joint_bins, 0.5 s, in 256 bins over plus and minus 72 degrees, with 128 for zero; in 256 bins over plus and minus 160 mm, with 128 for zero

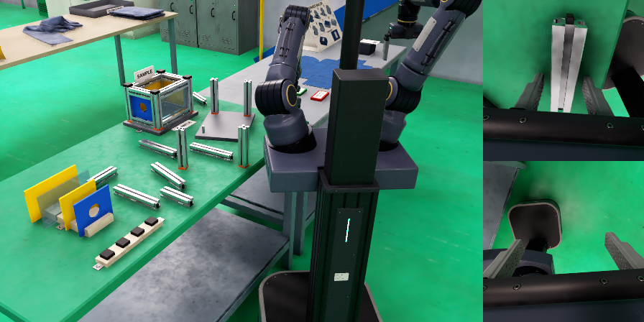R joints -14 -6 -12 106 -22 82 5, 333 -297 351, 0 0 -100, 0 -100 0, 110. L joints -30 65 -29 88 3 47 -26, 472 113 22, -17 13 -98, -63 -78 1, 52. Torso joints 595. Base. Camera -1400 380 888, 87 -4 -49, -5 -100 0

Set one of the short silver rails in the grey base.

128 128 128 128 128 128 128 255 128 128 128 129 128 127 128 46 128 128 128 128
